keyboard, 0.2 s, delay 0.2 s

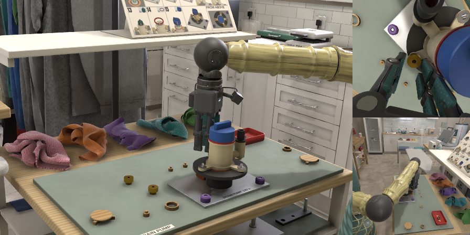R 94 425 1157, 0 100 0, -36 0 -93, 32. Camera 533, 1 30 95, 100 -3 0

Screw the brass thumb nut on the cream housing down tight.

> d5 w4 e23 x17
